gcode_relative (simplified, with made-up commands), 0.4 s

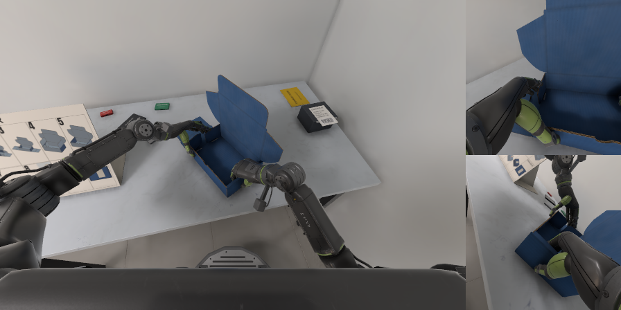R 382 -22 833, 11 16 -98, 58 79 19, 5, tips 15 30 127, 21 51 121, 4 48 116, -12 45 112, -28 70 109. L 540 128 866, -11 -55 -83, -93 36 -11, 96, tips 15 16 120, 25 -112 122, 4 -108 124, -12 -103 121, -28 -101 104. Base. Head 0 55. Camera 93 1 1418, 57 0 -82, 0 -100 0

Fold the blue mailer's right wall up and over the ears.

T1 G91 G1 X0.0 Y0.0 Z0.0 A0.0 B0.0 C0.0 S0.1
T1 M100 (thumb) -1.8 -10.8 4.5
